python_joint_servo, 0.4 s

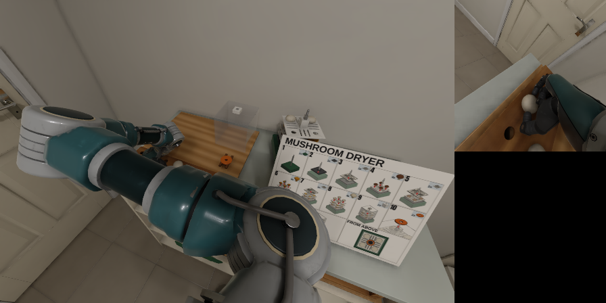R joints 98 -1 128 94 -57 -67 -123, 528 -391 35, 0 0 -100, 97 25 0, 24, tips 16 19 107, 16 74 108, 6 43 74, -10 40 66, -22 39 60. Torso joints 738. Base. Head -68 45. Camera 85 -79 612, 26 -65 -71, -93 -37 0
arm.servo_j([1.715, -0.021, 2.225, 1.646, -1.003, -1.174, -2.147])
arm.gripper.move(0.024)
arm.move_thumb(0.016, 0.019, 0.107)
arm.move_index(0.016, 0.074, 0.108)
arm.move_middle(0.006, 0.043, 0.074)
arm.move_ring(-0.010, 0.040, 0.066)
arm.move_little(-0.022, 0.039, 0.060)
torso.move(0.738)
base.move(0.000, 0.000, 0.000)
head.move(-1.186, 0.785)

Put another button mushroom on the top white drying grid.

arm.servo_j([1.706, -0.019, 2.229, 1.642, -0.993, -1.172, -2.152])
arm.gripper.move(0.022)
arm.move_thumb(0.017, 0.021, 0.107)
arm.move_index(0.017, 0.071, 0.107)
arm.move_little(-0.021, 0.039, 0.060)
